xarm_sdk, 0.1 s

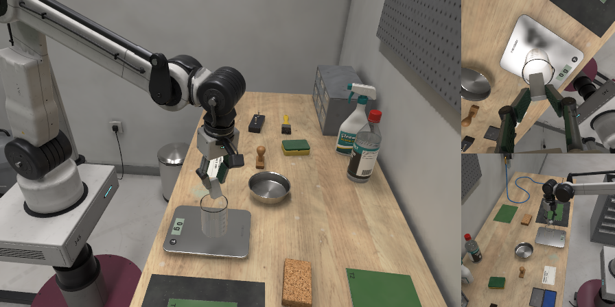R 572 -137 1064, -10 12 -99, -77 -64 0, 26. Camera 666 -751 1558, -7 83 -56, 100 10 1
arm.set_servo_cartesian([571.7, -137.5, 1063.8, -180.0, 9.2, -50.3])
arm.set_gripper_position(177)

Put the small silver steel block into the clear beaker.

arm.set_servo_cartesian([569.8, -137.7, 1056.8, -180.1, 9.9, -50.3])
arm.set_gripper_position(96)
